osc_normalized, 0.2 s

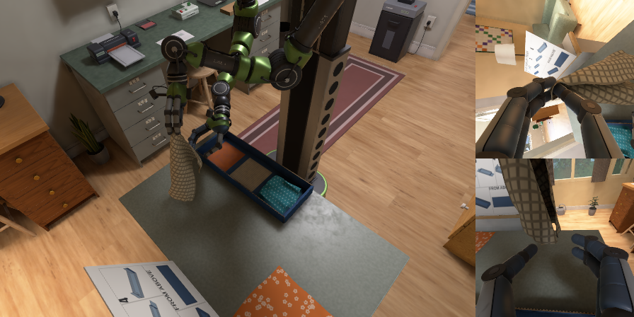R 525 47 203, 92 17 -34, 18 -98 0, 52, tips 0 -36 146, 12 34 147, -12 34 147. L 604 81 378, 63 66 -41, -28 -29 -91, 0, tips 0 5 147, 12 -6 148, -12 -5 148. Base. Camera 828 678 950, -38 -52 -77, -75 65 -7

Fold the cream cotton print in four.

[0.000, 0.000, 0.000, 0.000, 0.000, 0.000, 0.17, 0.000, 0.000, 0.000, 0.000, 0.000, 0.000, 0.000, 0.000, 0.000, 0.003, -0.002, 0.000, 0.000, 0.000, 0.000, 0.99, 0.000, 0.000, 0.000, 0.000, 0.000, 0.000, 0.000, 0.000, 0.000, 0.000, 0.000, 0.000]
